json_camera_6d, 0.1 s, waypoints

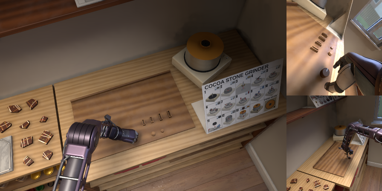R -64 211 1123, 6 47 88, 100 -8 -3, 29, tips 12 11 104, 13 68 105, 5 37 63, -9 34 56, -18 33 50. Base. Camera 1156, -7 -47 -88
{"arm": {"position": [-0.064, 0.211, 1.123], "rotation": [-0.062, -0.878, 0.474, 0.996, -0.085, -0.027], "gripper": 0.029, "thumb": [0.012, 0.011, 0.104], "index": [0.013, 0.068, 0.105], "middle": [0.005, 0.037, 0.063], "ring": [-0.009, 0.034, 0.056], "little": [-0.018, 0.033, 0.050]}, "base": [0.000, 0.000, 0.000]}

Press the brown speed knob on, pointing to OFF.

{"arm": {"position": [-0.058, 0.211, 1.124], "rotation": [-0.050, -0.879, 0.474, 0.997, -0.075, -0.035], "gripper": 0.029, "thumb": [0.012, 0.011, 0.104], "index": [0.012, 0.068, 0.105], "middle": [0.006, 0.037, 0.062], "ring": [-0.008, 0.034, 0.056], "little": [-0.017, 0.033, 0.049]}, "base": [0.000, 0.000, 0.000]}
